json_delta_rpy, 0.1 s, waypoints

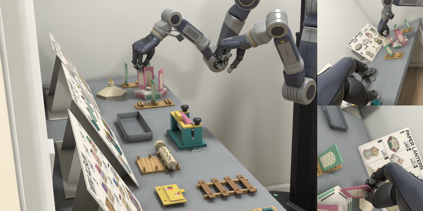R 528 -327 130, 13 -31 -94, 97 22 6, 0, tips 15 39 124, 24 53 125, 6 53 126, -10 41 58, -22 41 52. L 441 130 210, 17 -30 -94, -47 81 -34, 16, tips 15 -31 125, 23 -63 126, 7 -62 125, -10 -40 66, -21 -39 59. Base. Camera 1459 1534 630, -45 -84 -30, -87 49 -4

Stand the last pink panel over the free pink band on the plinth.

{"right": {"position": {"x": -3.2, "y": -3.6, "z": -6.0}, "rotation": {"roll": 0.0, "pitch": -0.1, "yaw": 1.5}, "grip": 0.01, "thumb": {"thumb_x": 0.7, "thumb_y": 7.3, "thumb_z": -2.1}, "index": {"index_x": -0.9, "index_y": -4.1, "index_z": -1.1}, "middle": {"middle_x": 0.3, "middle_y": -4.2, "middle_z": -1.6}, "ring": {"ring_x": 0.8, "ring_y": -0.5, "ring_z": 0.6}, "little": {"little_x": 0.8, "little_y": -1.3, "little_z": 1.1}}, "left": {"position": {"x": 1.0, "y": 0.0, "z": -0.8}, "rotation": {"roll": 0.1, "pitch": 0.2, "yaw": 0.0}, "grip": 0.18, "thumb": {"thumb_x": -0.1, "thumb_y": 0.1, "thumb_z": 0.0}, "index": {"index_x": 0.4, "index_y": -0.4, "index_z": -0.2}, "middle": {"middle_x": 0.0, "middle_y": -0.4, "middle_z": 0.0}, "ring": {"ring_x": -0.1, "ring_y": 0.0, "ring_z": 0.1}, "little": {"little_x": 0.7, "little_y": -0.1, "little_z": -0.9}}, "base": {"forward": -0.2, "left": -0.5, "turn_left": 0.0}}
